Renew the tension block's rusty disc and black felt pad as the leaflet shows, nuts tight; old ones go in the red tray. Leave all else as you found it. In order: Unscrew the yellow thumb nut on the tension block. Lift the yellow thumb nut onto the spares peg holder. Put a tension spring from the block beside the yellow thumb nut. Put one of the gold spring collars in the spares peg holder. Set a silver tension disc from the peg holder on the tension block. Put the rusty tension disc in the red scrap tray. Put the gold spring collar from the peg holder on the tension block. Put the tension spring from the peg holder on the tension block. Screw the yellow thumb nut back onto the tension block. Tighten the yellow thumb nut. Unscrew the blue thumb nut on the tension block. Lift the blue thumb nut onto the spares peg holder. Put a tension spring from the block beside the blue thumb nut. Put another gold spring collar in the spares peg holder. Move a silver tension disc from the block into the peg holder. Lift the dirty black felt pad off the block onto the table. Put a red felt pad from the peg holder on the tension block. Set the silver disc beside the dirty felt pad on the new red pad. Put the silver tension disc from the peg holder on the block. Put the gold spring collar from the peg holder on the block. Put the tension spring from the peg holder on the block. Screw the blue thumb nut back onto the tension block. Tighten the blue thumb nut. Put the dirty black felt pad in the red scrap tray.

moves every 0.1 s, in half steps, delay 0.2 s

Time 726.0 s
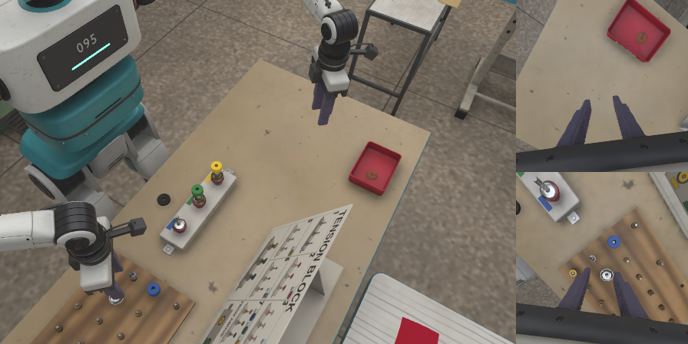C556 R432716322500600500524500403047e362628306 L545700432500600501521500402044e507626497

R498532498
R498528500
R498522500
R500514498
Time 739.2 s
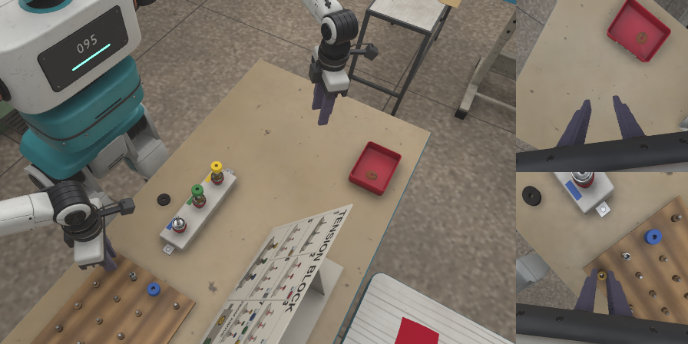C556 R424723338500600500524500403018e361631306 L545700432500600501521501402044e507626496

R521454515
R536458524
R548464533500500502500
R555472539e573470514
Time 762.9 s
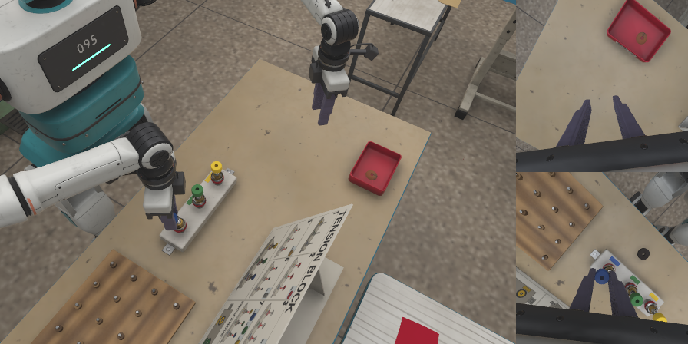C556 R459705357500600500491500600026e397626314 L545700432501600501521501402044e507626496

R502502517500480500500
R502506511500482500500
R501510504500486500500
R502510500500488500500
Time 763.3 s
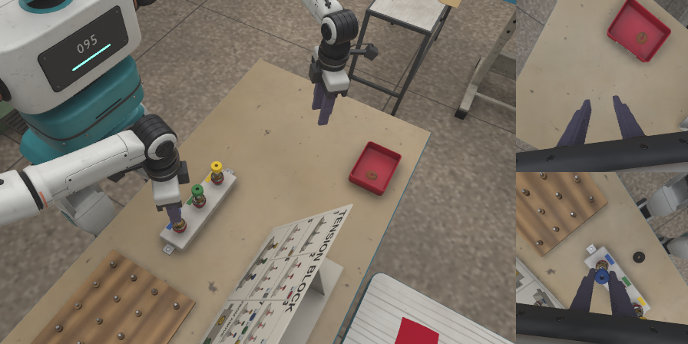C556 R460705362500600500474500597026e401626316 L545700432500600501521501402044e507626496

R500508500500490500500
R500506500500494500500
R500506500500496500500
hold
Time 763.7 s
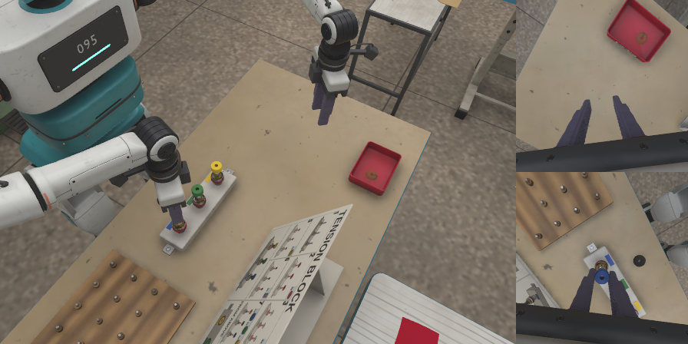C556 R460707362500600500466500594026e401628316 L545700432501600501521501402044e507626496

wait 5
R502502500
R502504498
R500506498
R500506500
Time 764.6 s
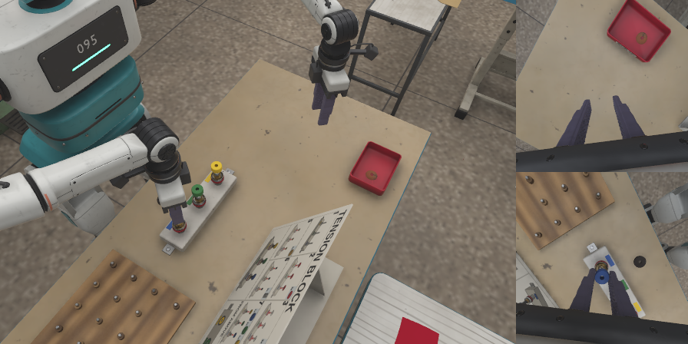C556 R460708362500600500465500594026e402628316 L545700432501600501521501402044e507626497

R500504500
R500504500
R500504500
hold
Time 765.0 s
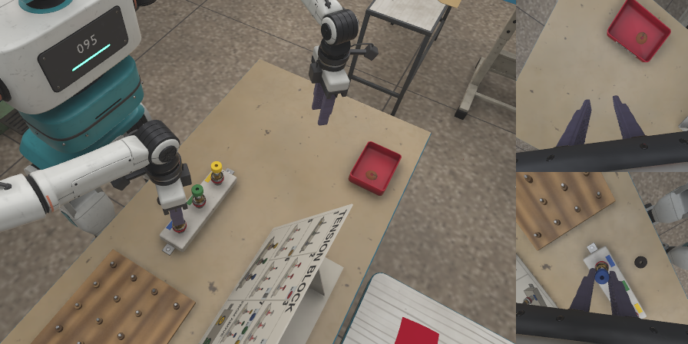C556 R460709362500600500465500594026e402629316 L545700432501600501521501402044e507626496

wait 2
R502504500500514500500
R502504500500532500500
R502504500500552500500
R502504500500570500500e502490502
R502504500500586500500
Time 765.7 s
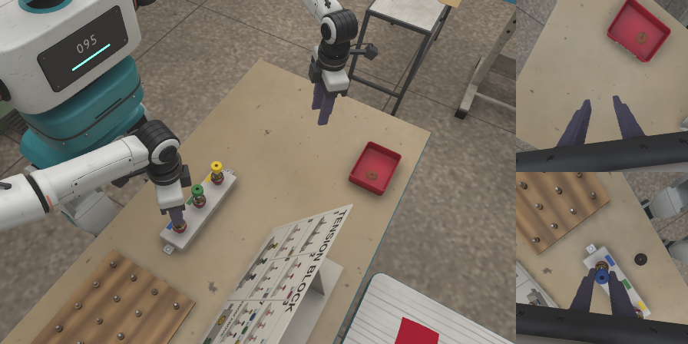C556 R460709362500600500476500597026e402629316 L545700432501600501521501402044e507626496

R502504500500596500500
R502504500500600500500
R502504500500600500500
R502504502500602500500e503488505
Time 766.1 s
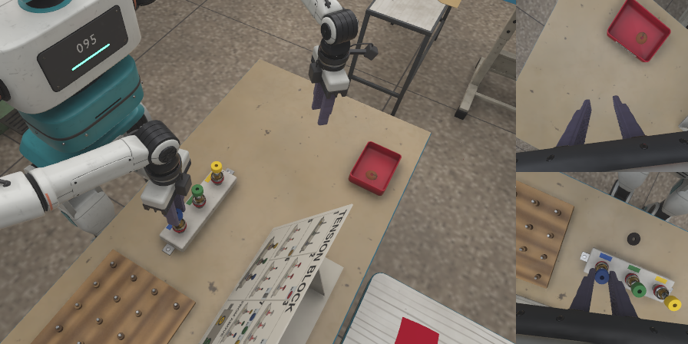C556 R460709362500600500537500593026e402627317 L545700432501600501521501402044e507626496

R502504502500602500500
R502504502500600500500
R502504500500600500500
R502504500500602500500e503488505
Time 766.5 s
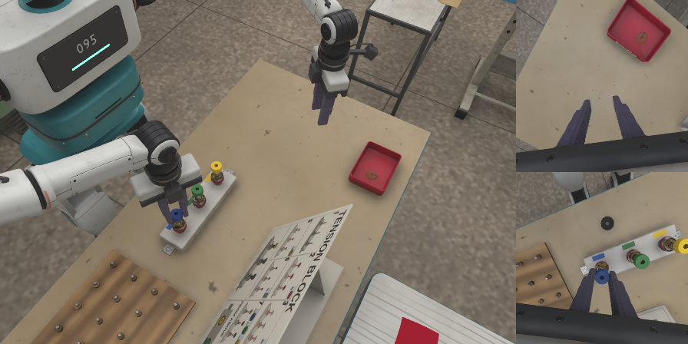C556 R461709361500600500591500542026e402625317 L545700432501600501521501402044e507626496

R502504500500602500500
R502504500500602500500
R502504500500602500500
R502506500500600500500
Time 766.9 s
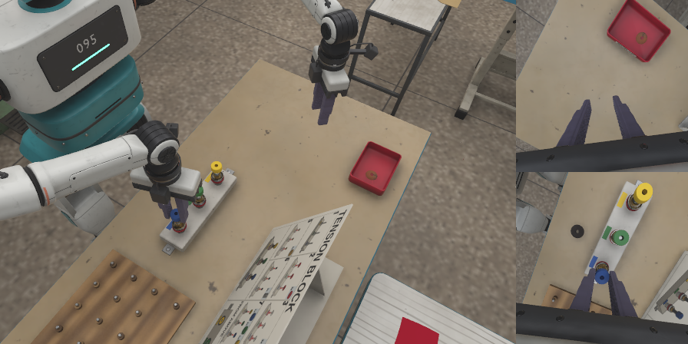C556 R461709361500600500595500468026e402623318 L545700432501600501521500402044e507626496

R502506500500600500500e505486507
R502506500500602500500e504482509
R502506500500602500500
R502506500500602500500
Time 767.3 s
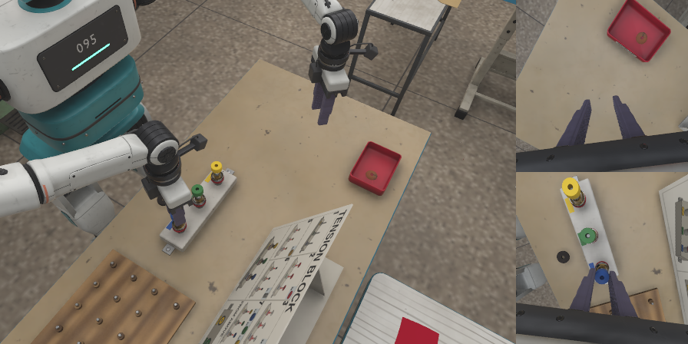C556 R461709361500600500546500411026e402621318 L545700432501600501521501402044e507626496

R502506500500600500500
R502506500500600500500
R502506500500602500500e504484509
R500506500500602500500
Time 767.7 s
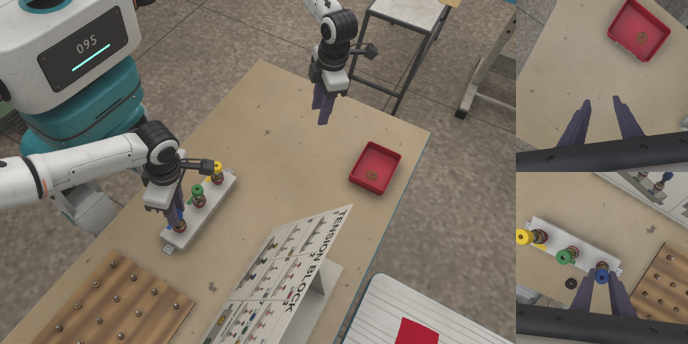C556 R460709361500600500472500404026e402618319 L545700432501600501521501402044e507626497

R500506500500602500500
R500506500500602500500
R500506500500600500500
R502506500500600500500e506482511
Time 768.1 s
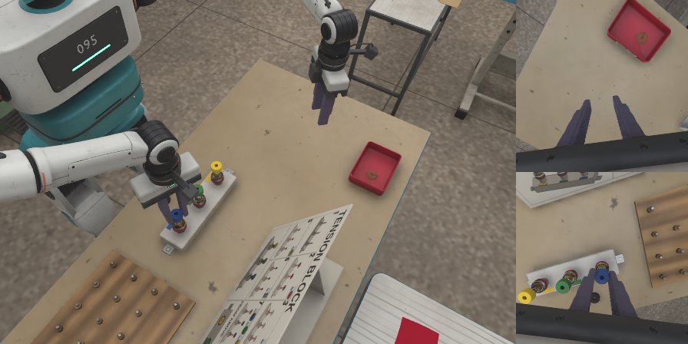C556 R460709361500600500413500451026e403615321 L545700432501600501521501402044e507626497

R502506500500600500500e507480514
R502506500500592500500e506482511
R500506500500578500500e504486509
R500506500500560500500e504490509
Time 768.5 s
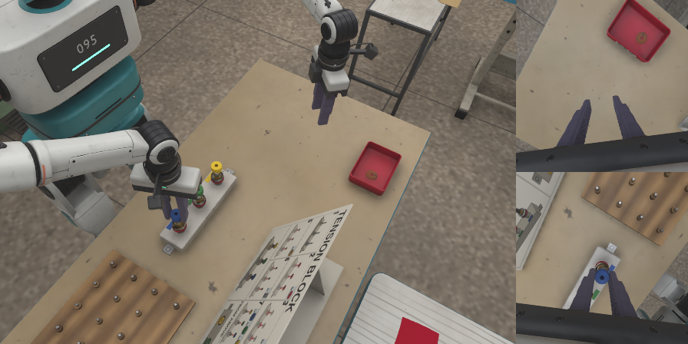C556 R460709361500600500403500524026e404611323 L545700432501600501521500402044e507626496

R502504500500542500500
R502504500500522500500
hold
hold
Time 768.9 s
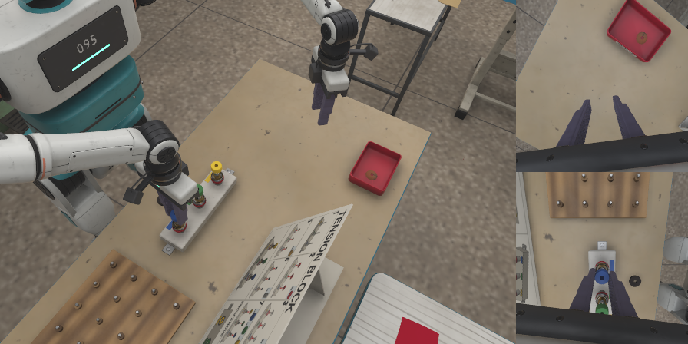C556 R460709361500600500424500565026e404608325 L545700432501600501521501402044e507626496

R500504500500500500514
R500504500500500500511
hold
hold
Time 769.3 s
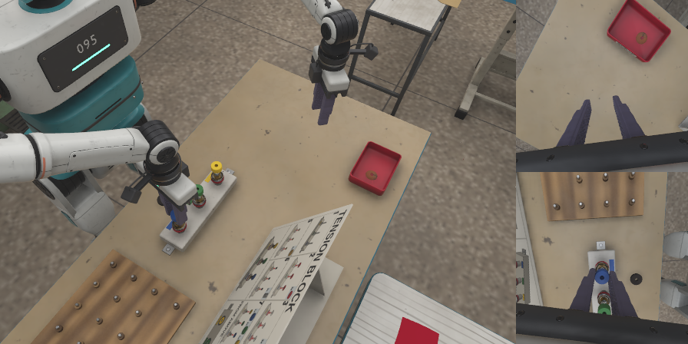C556 R460709361500600500426500567027e404608325 L545700432501600501521501402044e507626497

R502500500500498500500
R500500500500486500500
R500500500500470500500
R500500500500450500500
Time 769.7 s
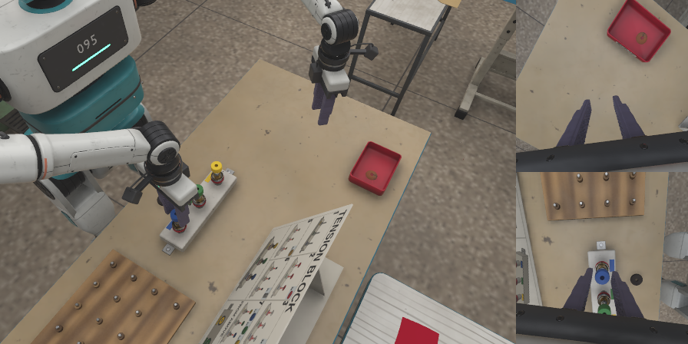C556 R460710362500600500425500566037e404608325 L545700432501600501521501402044e507626497

R500502500500432500500
R498502500500416500500
R500500500500404500500
R500500500500400500500
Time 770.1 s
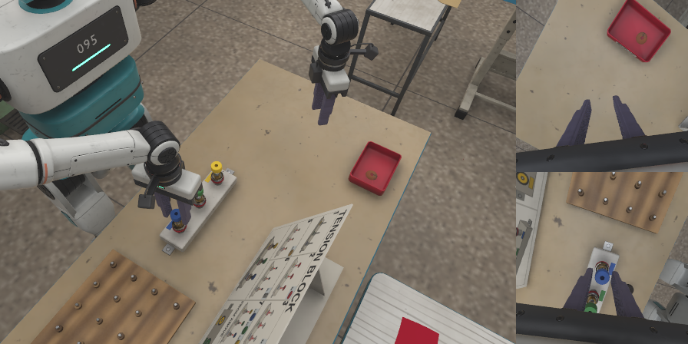C556 R460710361500600500404500528037e404611324 L545700432501600501521501402044e507626497

R500500500500400500500
R500500500500400500500e499512494
R502500500500400500500e499510496
R500500500500400500500e499512494
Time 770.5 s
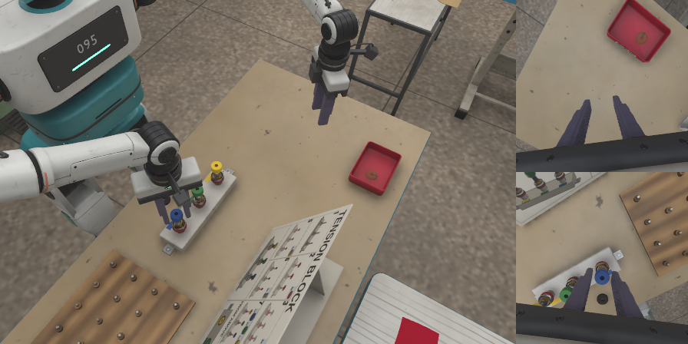C556 R460710361500600500411500454037e403615321 L545700432500600501521501402044e507626497

R498500500500402500500e497514493
R500500500500400500500e497514493
R500502500500400500500e499516494
R502500500500400500500e499512496
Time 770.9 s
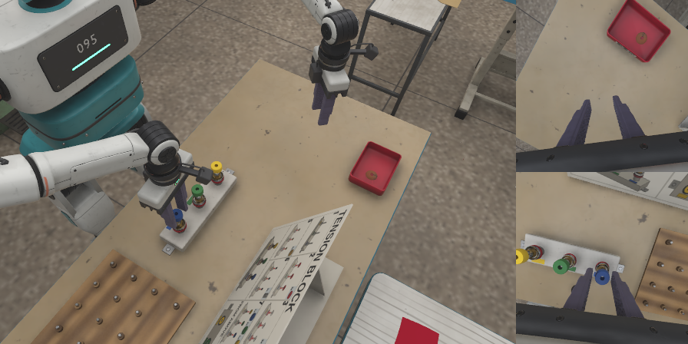C556 R460710361500600500467500406037e403617320 L545700432500600501521501402044e507626496

R500498500500400500500e499512496
R500500500500400500500e499512496
R500500500500400500500e499510496
R500500500500400502500e499512496
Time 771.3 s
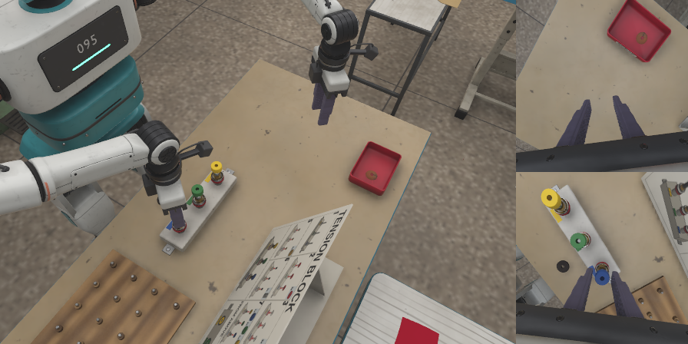C556 R461710361500600500542500409037e403620319 L545700432500600501521501402044e507626497

R500500500500400502500e499512496
R500502500500402500500e498510498
R500500500502400500500e498508498
R500498500500400500500
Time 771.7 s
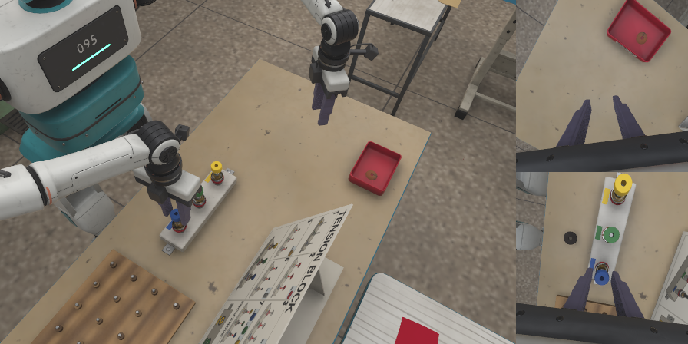C556 R461710361500600500593500464037e403623318 L545700432500600501521501402044e507626496

R500500500500400500500
R498502502500400500500
R500500500500400500500
R500500500500400500500e502504500
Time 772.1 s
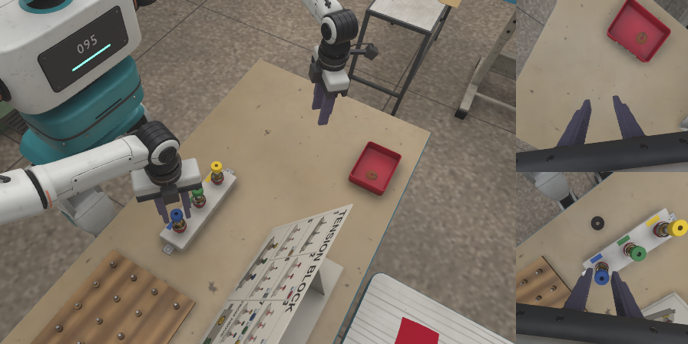C556 R461710362500600500592500538037e402625317 L545700432501600501521501402044e507626497

R500500500500400500500e502502500
R502498500500400500500e502504500
R500500500500402500500
R500500500500412500500
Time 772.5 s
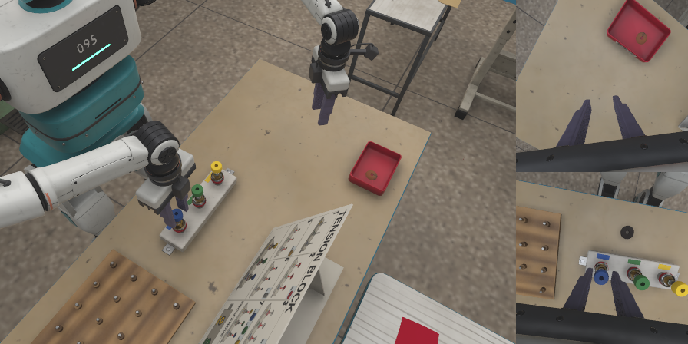C556 R460710362500600500540500592037e402627317 L545700432501600501521500402044e507626496

R500498500500424500500
R500498500498442500500
R500500500498460500500
R500500500500478500500
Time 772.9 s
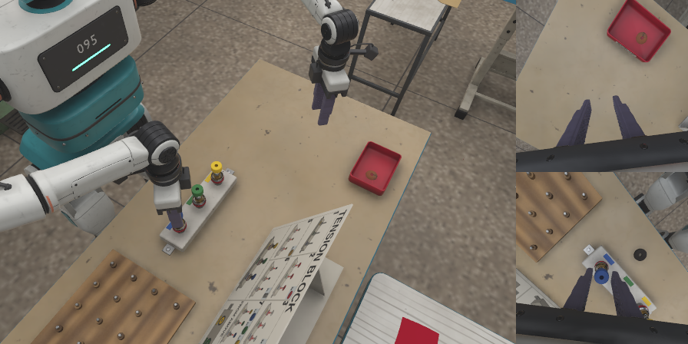C556 R460709362500600500478500598037e402629316 L545700432500600501521501402044e507626496

hold
hold
R500500500500502500478
hold
hold
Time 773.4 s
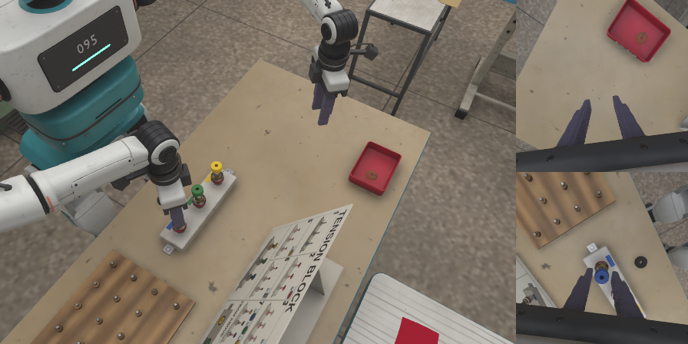C556 R460709362500600500464500593037e402629316 L545700432501600501521501402044e507626497

hold
hold
hold
R500500502500502500500
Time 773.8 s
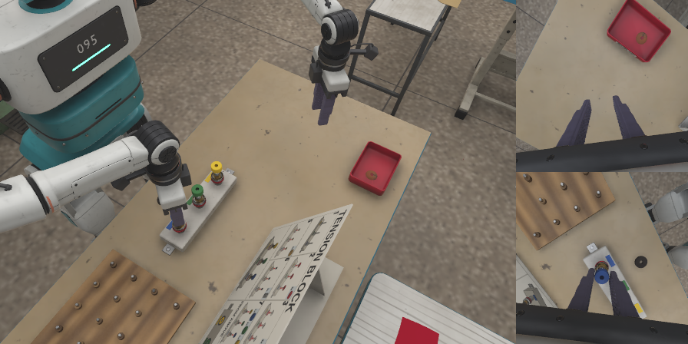C556 R460709362500600500465500594027e402629316 L545700432501600501521501402044e507626497

R500500502500514500500
R500500502500530500500
R500500502500550500500e502490502
R500502502500568500500e502488502
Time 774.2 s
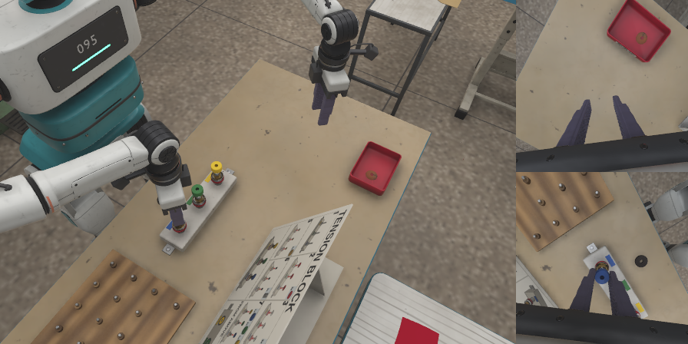C556 R460709362500600500470500595026e402629316 L545700432501600501521501402044e507626496

R500502502500584500500e502492502
R500502502500596500500e502494502
R500502502500600500500e502494502
R500502502500600500500e502494502
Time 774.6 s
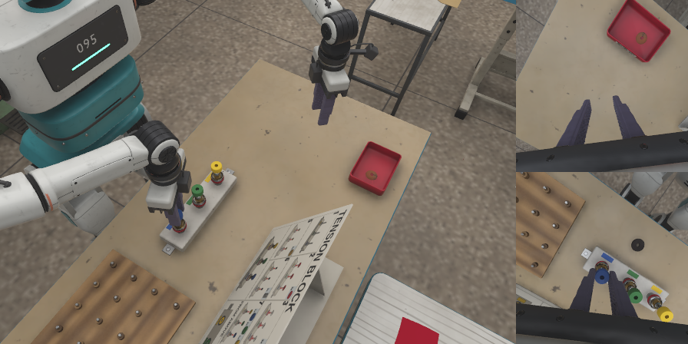C556 R460709362500600500518500598026e402627316 L545700432501600501521501402044e507626496

R500502502500600500500e502494502
R500502502500600500500e502492502
R500502502500600500500e502492502
R500502502500602500500e502492502
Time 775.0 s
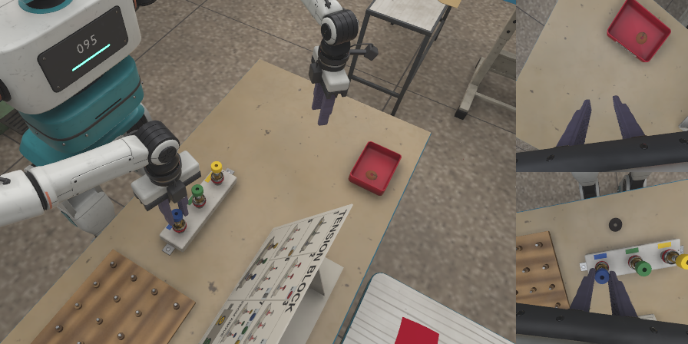C556 R461709361500600500581500558026e402626317 L545700432501600501521501402044e507626496

R501502504500602500500e501490504
R501502504500600500500e503490505
R502502502500600500500e502492502
R502502502500600500500e501490504
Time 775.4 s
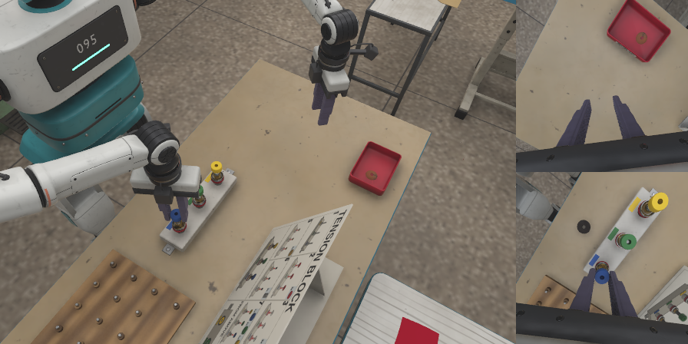C556 R461709361500600500599500485026e402624318 L545700432501600501521501402044e507626496

R502502502500600500500e501490504
R502502502500600500500e503490505
R502502502500600500500e503488505
R502502502500600500500e503488505
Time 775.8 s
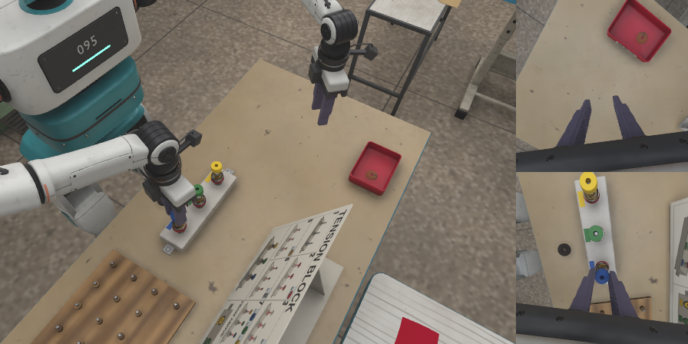C556 R461710361500600500562500421026e402622318 L545700432500600501521501402044e507626497

R502502500500602500500e501488504
R502502500500602500500e501488504
R502502500500600500500e501488504
R502502500500600498500e501486506
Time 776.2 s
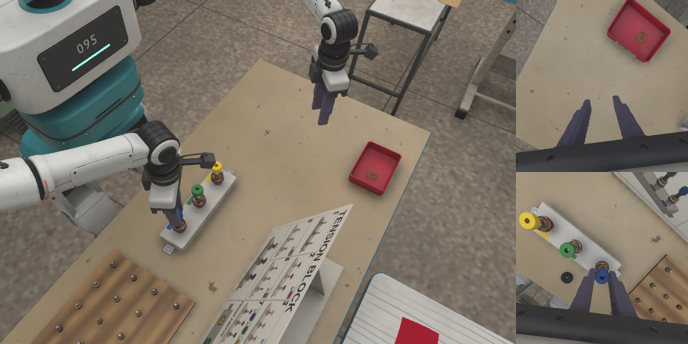C556 R460710361500600500490500401026e403619319 L545700432501600501521501402044e507626496

R502502500500600500500
R502502500500600500500
R502502500500600498500
R502502498500600500500
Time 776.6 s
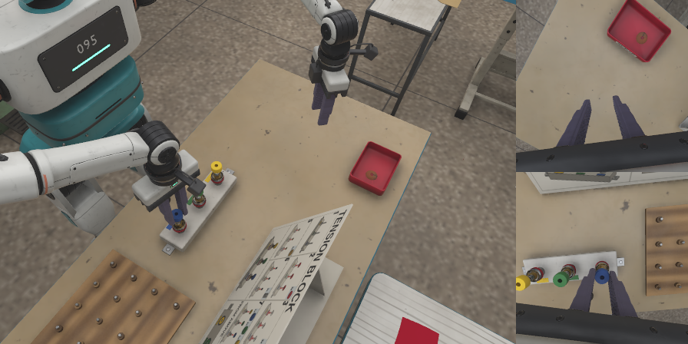C556 R460710361499600500424500435026e403616321 L545700432501600501521501402044e507626497

R502502498500600500500
R500502498498598500500e503478513
R500502498498590500500e505476513
R500502498500578500500e504484511
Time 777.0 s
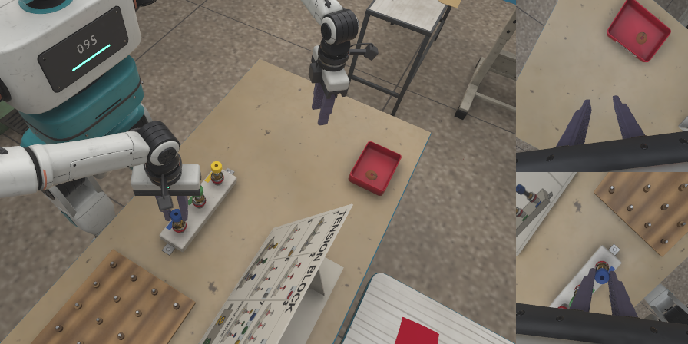C556 R460710361500600500400500506026e403613322 L545700432501600501521501402044e507626497

R500502498500558500500
R500502498498540500500
R500502498498522500500
hold
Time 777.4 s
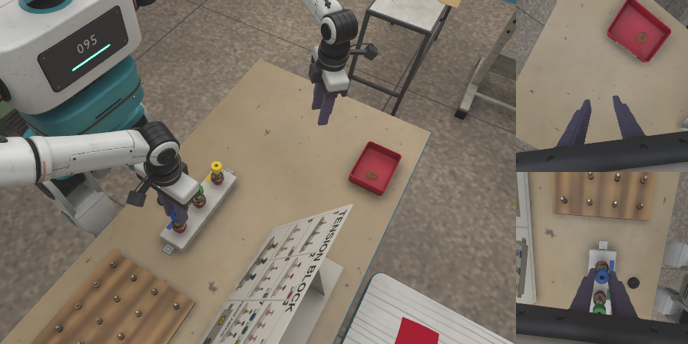C556 R460710361500600501420500560026e404609324 L545700432501600501521501402044e507626497

hold
R500502498498498500514
R500502498498498500511
hold
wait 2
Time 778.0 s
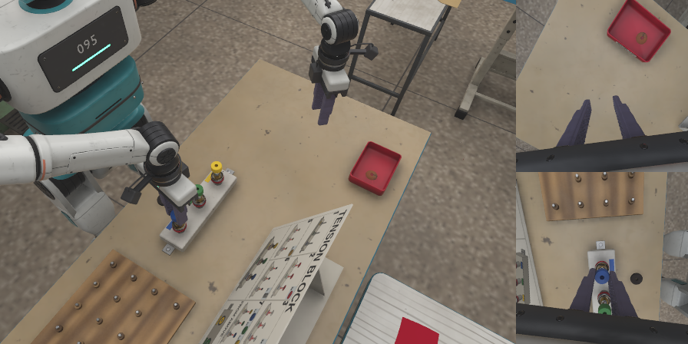C556 R460710362500600500426500568026e404609325 L545700432501600501521501402044e507626497

hold
R500498500500498500500
R500500500500486500500
R500500500500468500500
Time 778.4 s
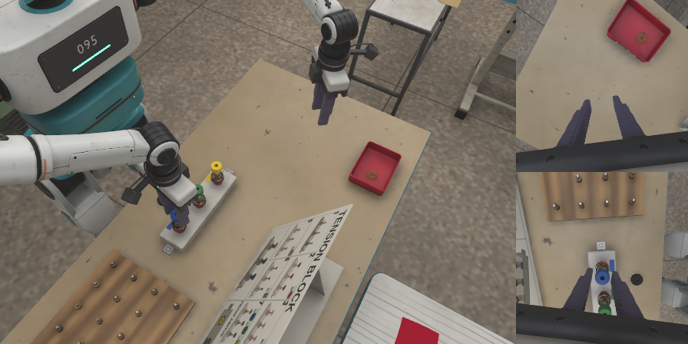C556 R460710361500600500426500567037e404609325 L545700432500600501521501402044e507626496

R500500500500448500500
R500500500500432500500
R500500500500416500500
R500500500500406500500
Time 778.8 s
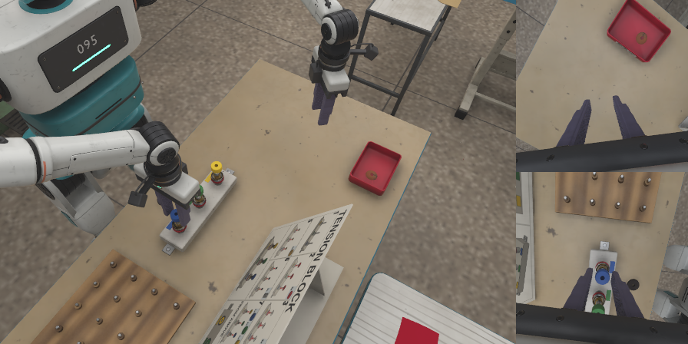C556 R460710361500600500412500548037e404610324 L545700432501600501521501402044e507626497

R500500502500402500500
R502500500500400500500
R500500500500400500500e501512494
R500500500500400500500e499510496
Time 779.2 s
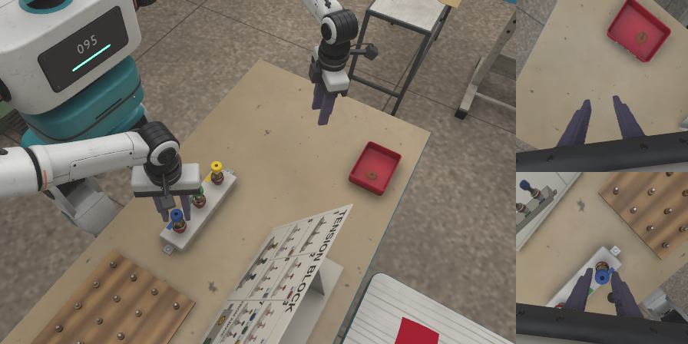C556 R460710361500600500402500482037e403614321 L545700432501600501521501402044e507626497

R500502500500400500500e499514496
R500502500500400500500e499516494
R500500500500400500500e499512494
R498500500500400500500
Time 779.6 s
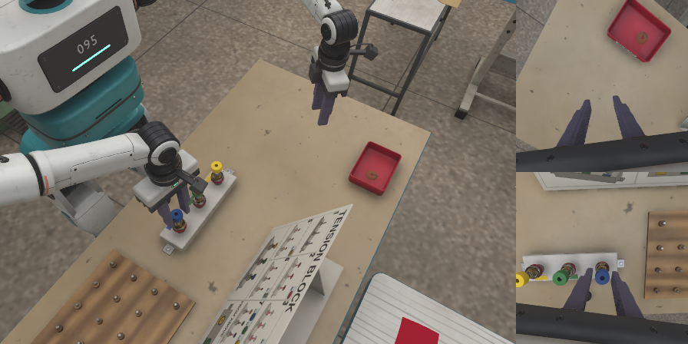C556 R460710361500600500442500419037e403617320 L545700432500600501521501402044e507626497

R500500500500400500500
R500500500500400500500
R500500500500400500500
R500500500500400500500e498508498
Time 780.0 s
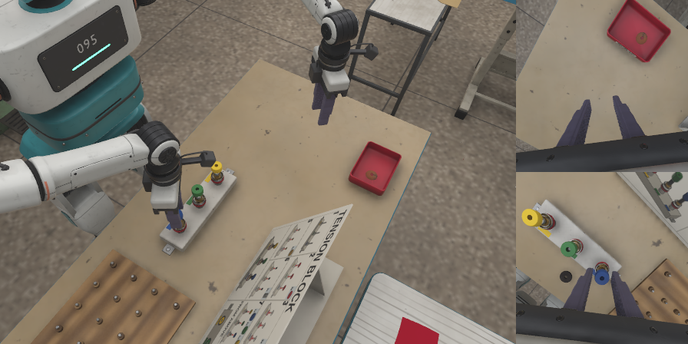C556 R461710361500600500515500401037e403620319 L545700432501600501521501402044e507626496

R500500500500400500500e500506498
R500500500500400500500e500508498
R500500500500400500500e500510498
R500502500500400500500e500512498
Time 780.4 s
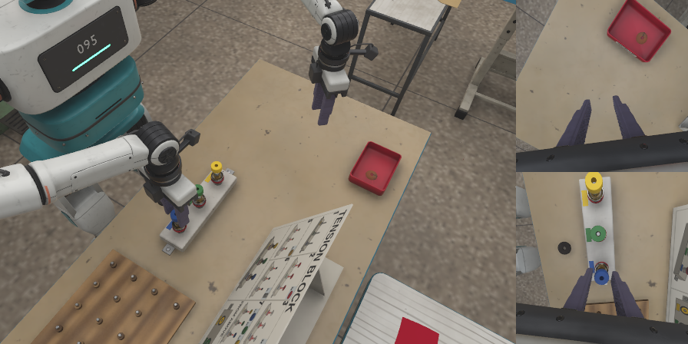C556 R461710361500600500579500439037e402623318 L545700432500600501521501402044e507626497

R500500500500400500500e500510498
R500500500500402502500e500510498
R500500500500402502500e500508498
R500500500500400500500e500508498
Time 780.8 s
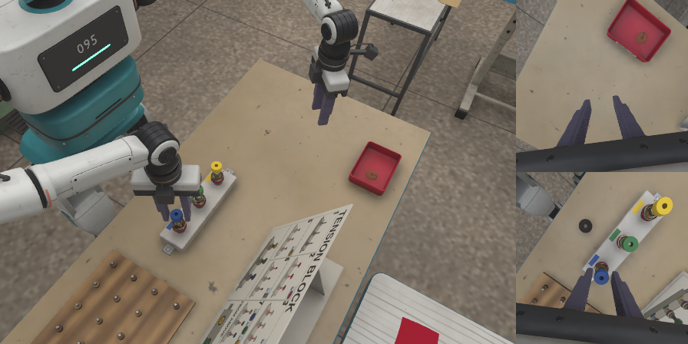C556 R461710361500600500599500511037e402625317 L545700432500600501521501402044e507626497

R500500500500400500500e498508498
R500502500500400500500e500508498
R500502500500400500500e500508498
R500500500500402500500e498506498
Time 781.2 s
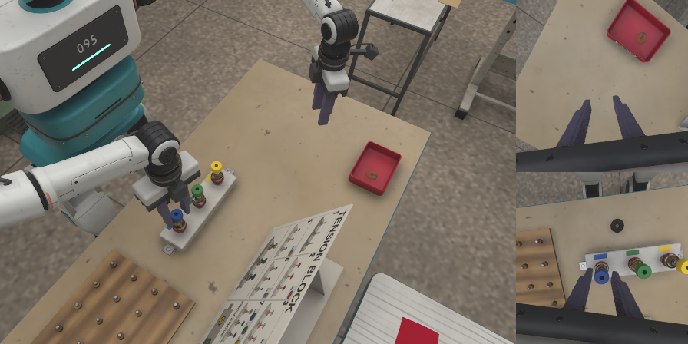C556 R461710362500600500565500576037e402627317 L545700432501600501521501402044e507626497

R500500500500410500500e500506500
R500498500500422500500
R500500500500442500500
R500502500500460500500
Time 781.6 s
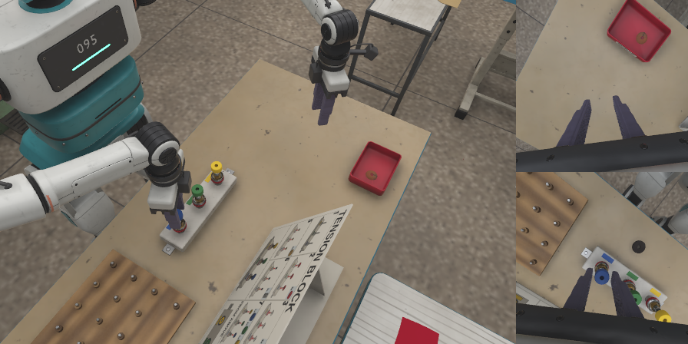C556 R460710362500600500497500600037e402628316 L545700432500600501521501402044e507626496

R500500500500480500500
hold
hold
R500500500500500500478
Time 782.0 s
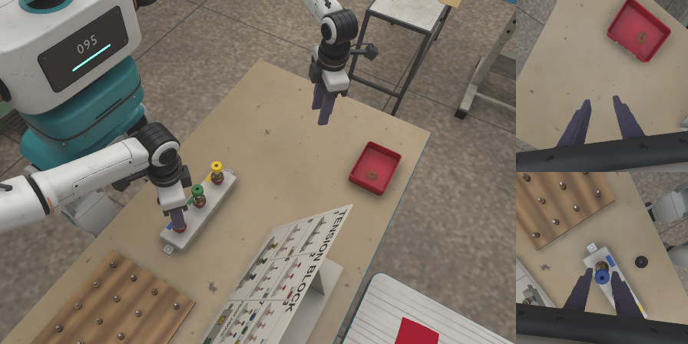C556 R460710362500600500465500594037e402629316 L545700432500600501521501402044e507626497

hold
hold
hold
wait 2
R500500500500502500500
